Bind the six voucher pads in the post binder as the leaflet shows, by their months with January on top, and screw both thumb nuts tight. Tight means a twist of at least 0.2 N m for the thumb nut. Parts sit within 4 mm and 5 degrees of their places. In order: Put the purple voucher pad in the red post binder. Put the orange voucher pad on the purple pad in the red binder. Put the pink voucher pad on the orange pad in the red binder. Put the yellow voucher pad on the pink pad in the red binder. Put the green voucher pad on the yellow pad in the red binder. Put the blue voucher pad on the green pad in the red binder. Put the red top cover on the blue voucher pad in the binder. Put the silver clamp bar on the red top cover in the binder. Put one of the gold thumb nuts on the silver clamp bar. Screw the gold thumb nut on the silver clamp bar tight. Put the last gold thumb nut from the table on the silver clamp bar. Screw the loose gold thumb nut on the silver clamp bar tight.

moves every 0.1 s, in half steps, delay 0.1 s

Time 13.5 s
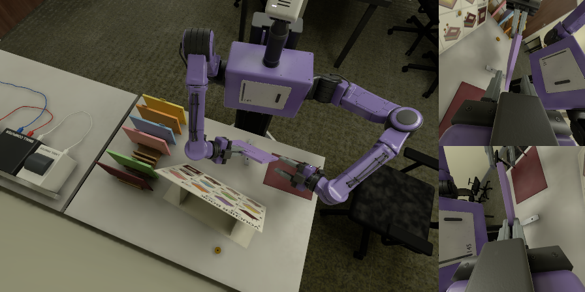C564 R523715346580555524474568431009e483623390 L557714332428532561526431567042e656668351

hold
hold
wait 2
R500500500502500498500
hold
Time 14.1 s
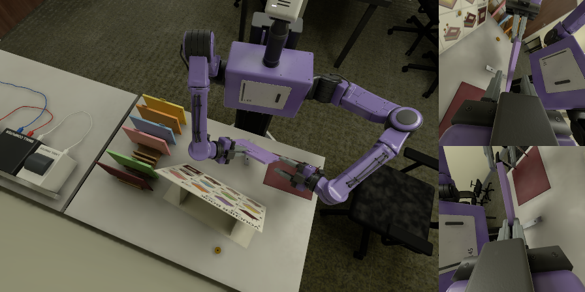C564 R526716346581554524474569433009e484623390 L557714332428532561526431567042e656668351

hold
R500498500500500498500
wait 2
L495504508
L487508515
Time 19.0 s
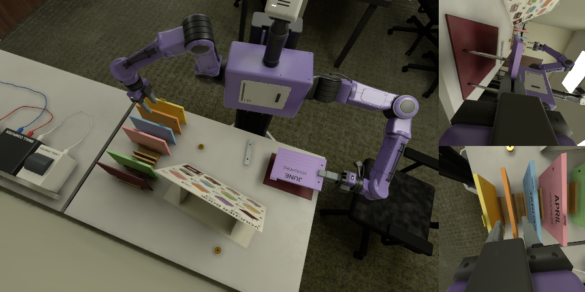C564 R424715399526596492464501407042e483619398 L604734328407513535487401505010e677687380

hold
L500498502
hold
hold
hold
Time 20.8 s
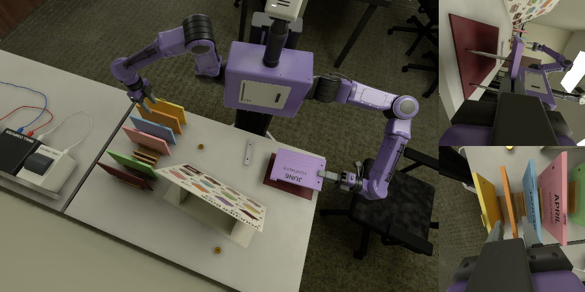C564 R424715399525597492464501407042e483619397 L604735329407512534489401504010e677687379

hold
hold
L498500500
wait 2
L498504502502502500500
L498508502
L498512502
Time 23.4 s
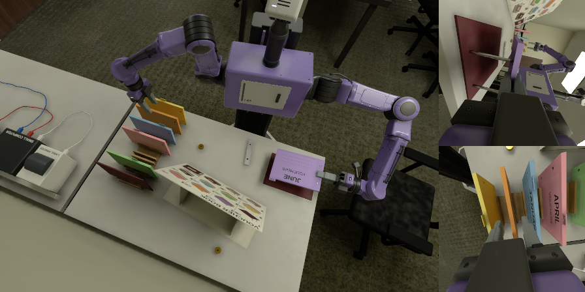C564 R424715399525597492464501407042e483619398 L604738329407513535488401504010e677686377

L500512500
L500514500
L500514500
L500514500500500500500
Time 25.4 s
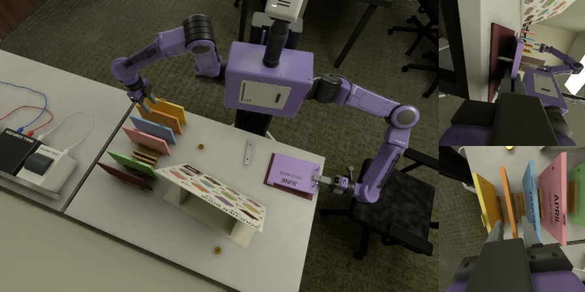C564 R424715399525597492464501407042e483619398 L604750329407515534486401505010e672684369

hold
hold
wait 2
L500498502500500502514
hold
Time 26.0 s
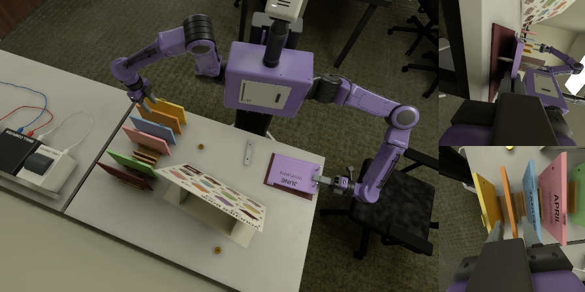C564 R424715399525597492464501407042e483619398 L604750329407515534485401505010e672684368

hold
L500500500500500500500
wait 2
R502510500 L502502498497500490500
R504520498 L502506498493500481500
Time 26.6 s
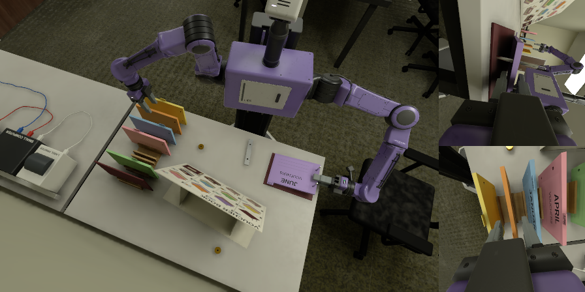C564 R424715399525597492464501407042e483619398 L604750329407515534486401505024e672684368

R508538497 L504508498488500467500
R510550495 L506512498485500461500
R510550497 L519512493485500461500
R510540497500500500460e485508487 L531510488486500469500
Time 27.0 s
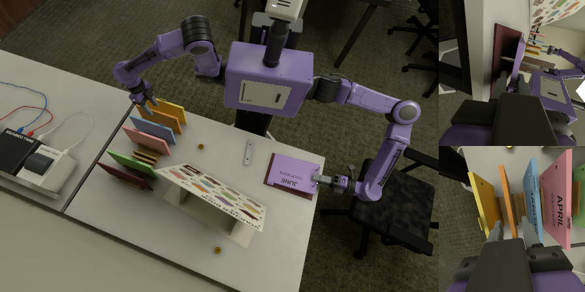C564 R425720398525597492464501407042e481620397 L605751329411530533471405510024e675684374

R506524498500500500460 L543506483491500479500
R504510498500500500478 L543502483
L531500488
R502506498500500500500 L515500493
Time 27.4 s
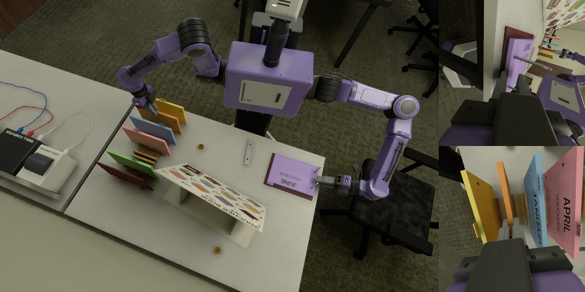C564 R426725398525597492464501407009e479620395 L611753326416545531458411515024e677686379

hold
hold
hold
hold
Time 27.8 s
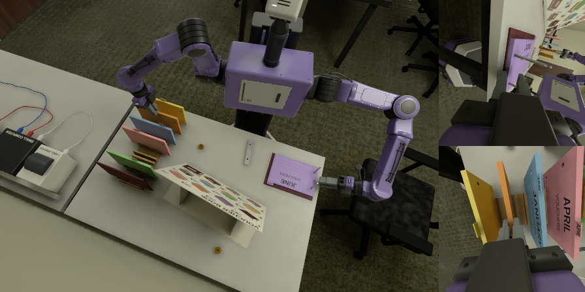C564 R426725398525597492464501407009e479621395 L613753326416545531458411515024e677686379

hold
R502496498 L504482498498504504500
R504482496 L508462501495512508500
R511452493504504494500 L500426506491522513500
R521424484509508487500e542494505 L483398515489530517500
R551422460518514473500e544500495 L454382525486536521500
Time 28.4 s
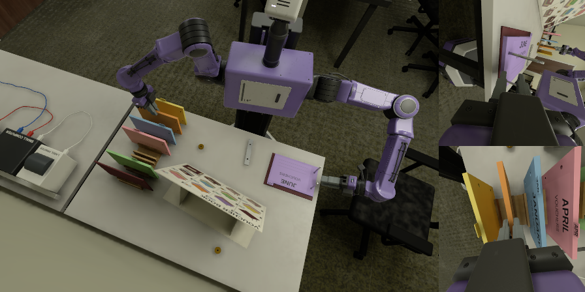C564 R427723397525596492464502407009e481620396 L614747326416543534462410519024e677686380

R583438434525518462500e541504487 L428384531486538521500
R611460414529520454500e531506484 L399398531487538519500
R621476405530518452500e521506490 L380418527487536517503
R625488403528518452500e507504492 L364436522487534517500
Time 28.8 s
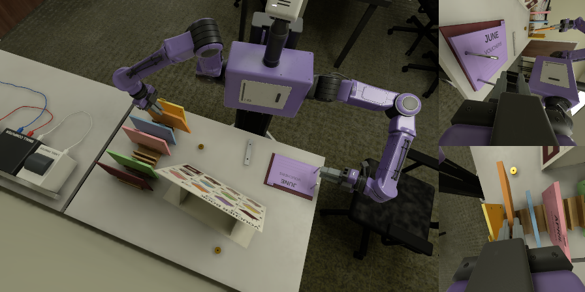C564 R438712389542591501458520412009e489620394 L604729330421537548477409533024e677683378

R627498405528518450500e490504493 L356452519487530517505
R631502409528520448500e475504492 L350462515487528515500
R633506412530520448500e461506489 L349468513485526515507
R628506417532520448500e453508486 L345470513485524515500
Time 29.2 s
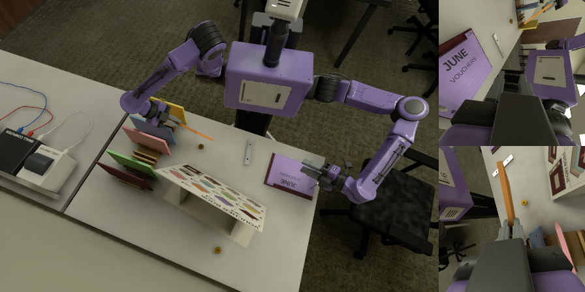C564 R460711373565575509458546422009e489621393 L581719333428535560493410543032e667670363

R618506426530518452500e447512482 L345470513485522517503
R590502443525514462500e453514483 L345472515485520517500
R563500461516510471500e465512485 L344474517483520517500
R536498477509506483500e477508492 L344476519483520517500
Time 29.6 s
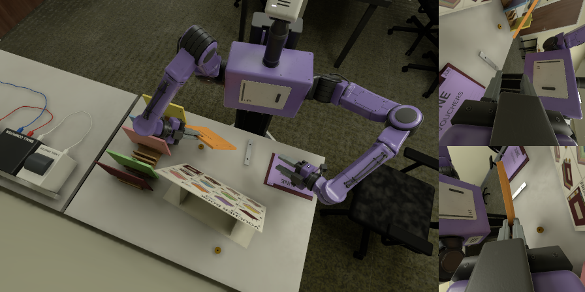C564 R480712361584553513466569436009e482623390 L555714335434534567507414551042e651663348

L346476521483518517500
L348476521485516519500
L356476519485514519500
L383482515487512515500
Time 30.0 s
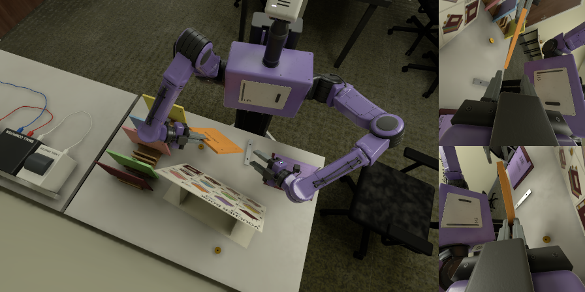C564 R484712358587547513469573439009e479624389 L530710338439535571521421557042e632662338

L413486512489508511500
L451492506
L478496502
hold
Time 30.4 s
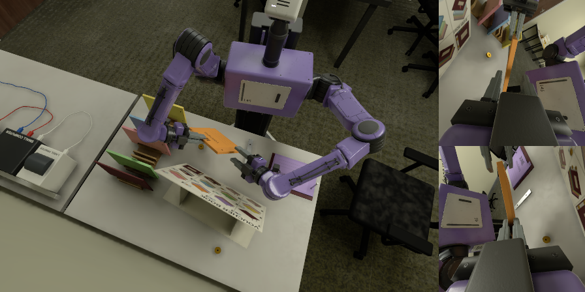C564 R484712358587547513470573439009e479624389 L513707340442536573531427561042e618662335

hold
hold
hold
hold
L498508504
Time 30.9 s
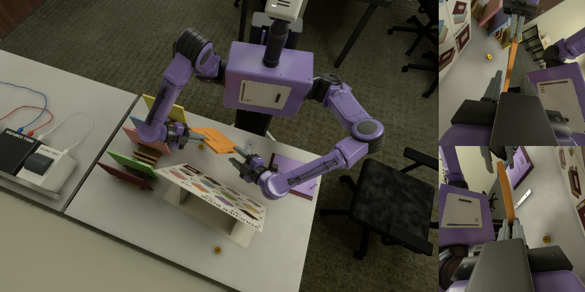C564 R484712358587547513470573439009e479624389 L513707340441536572531427561042e617662335

L491514509500500502500
L482524521
L474526530
L474524532
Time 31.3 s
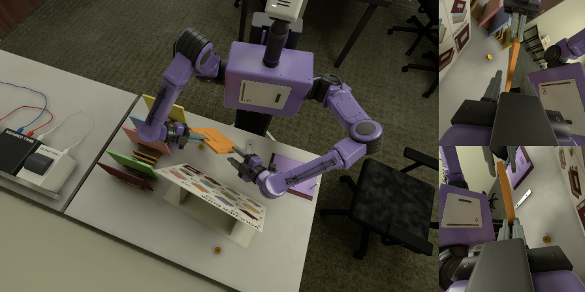C564 R484712358587547513470573439009e479624389 L511710342441535572531427561042e617663334

L478518526
L487510517
hold
hold
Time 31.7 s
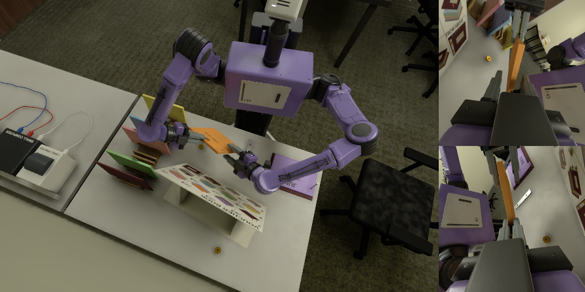C564 R484712358587547513470573439009e479624389 L507713346441535572531427561042e614664334

L500500500500500502460
L500500500500500502460
L500500500500500500460
R500498500500500498500
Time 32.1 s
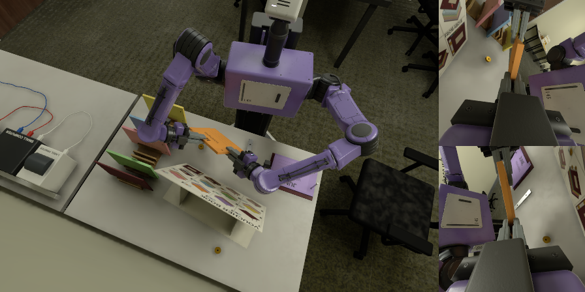C564 R484712358587547512469573440010e479624389 L507713346441535573532428561010e614664334

hold
L500500500
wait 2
R502500502500500500533
hold
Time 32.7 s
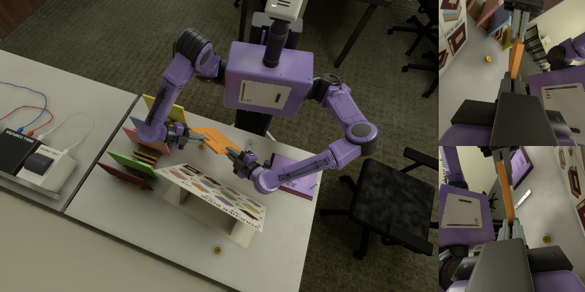C564 R484712358588547513469574440009e479624389 L507713346441535573532427561010e614664334

hold
hold
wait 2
R492496499
R478488498
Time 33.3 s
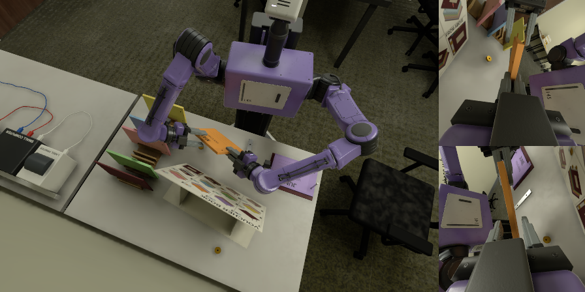C564 R484712358588547513469574440042e479624389 L507713346441536572531427561010e614664334

R452478496496498504500 L508498499502498502500
R422470496489496513500e485494513 L522500496506496500500
R391472504480490529500e499494512 L553502488510492497500
R366482516471484544500e518494503 L588506478517488493500
